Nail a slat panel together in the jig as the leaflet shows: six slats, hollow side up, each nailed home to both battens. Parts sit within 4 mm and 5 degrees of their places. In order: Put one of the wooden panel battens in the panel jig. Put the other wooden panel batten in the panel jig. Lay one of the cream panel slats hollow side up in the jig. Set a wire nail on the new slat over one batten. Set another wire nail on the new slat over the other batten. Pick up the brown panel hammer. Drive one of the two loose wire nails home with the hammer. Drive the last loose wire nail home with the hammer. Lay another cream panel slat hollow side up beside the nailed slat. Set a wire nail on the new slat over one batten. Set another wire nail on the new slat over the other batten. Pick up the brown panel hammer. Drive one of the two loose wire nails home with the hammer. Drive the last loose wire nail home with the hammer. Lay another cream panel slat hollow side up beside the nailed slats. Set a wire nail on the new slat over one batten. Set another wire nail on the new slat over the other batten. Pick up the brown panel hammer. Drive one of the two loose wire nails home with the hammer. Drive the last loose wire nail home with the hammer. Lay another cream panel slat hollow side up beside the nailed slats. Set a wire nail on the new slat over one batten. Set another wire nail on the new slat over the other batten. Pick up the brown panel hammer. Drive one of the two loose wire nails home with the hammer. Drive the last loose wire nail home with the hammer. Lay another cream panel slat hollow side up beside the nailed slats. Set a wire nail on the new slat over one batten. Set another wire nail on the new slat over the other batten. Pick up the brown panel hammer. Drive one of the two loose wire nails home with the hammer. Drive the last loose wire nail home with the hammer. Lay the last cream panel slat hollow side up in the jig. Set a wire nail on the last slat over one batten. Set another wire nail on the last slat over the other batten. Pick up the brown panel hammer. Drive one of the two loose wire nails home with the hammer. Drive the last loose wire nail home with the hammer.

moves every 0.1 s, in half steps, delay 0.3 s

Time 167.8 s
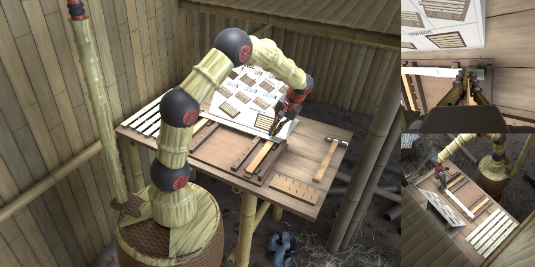C538 R580715531478595521579530447002e522592466

R496518496506500511500
hold
hold
hold
hold
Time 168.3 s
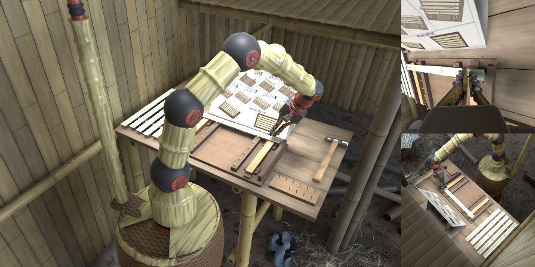C538 R580715531468590528575543450002e528595466

hold
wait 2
R493518496503500505500
R493520496506500511500
R493522496509500514500
R493522496508500515500
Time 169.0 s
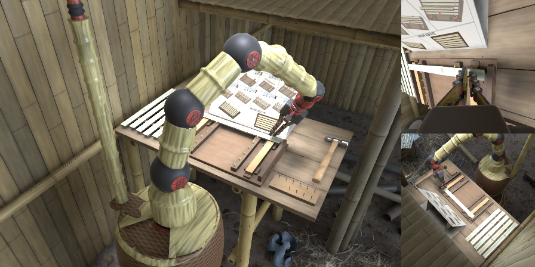C538 R580715531467590529575544450002e528595466

R493522496508500515500
R491522498508500512500
hold
hold
hold
